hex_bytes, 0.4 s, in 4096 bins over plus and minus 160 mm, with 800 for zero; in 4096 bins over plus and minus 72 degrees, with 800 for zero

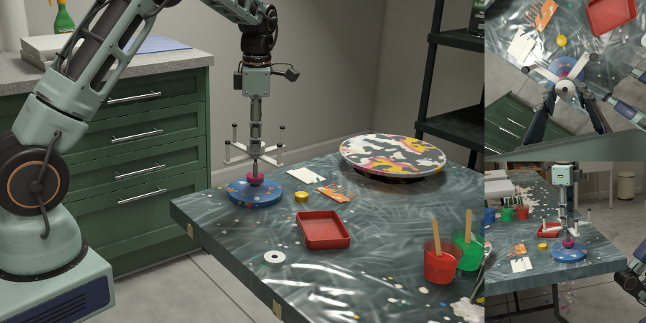R 35 450 1136, 0 100 0, -4 0 -100, 42. Camera 592, 0 40 91, 100 -1 0

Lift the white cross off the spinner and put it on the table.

7D79847DA800800800C3B
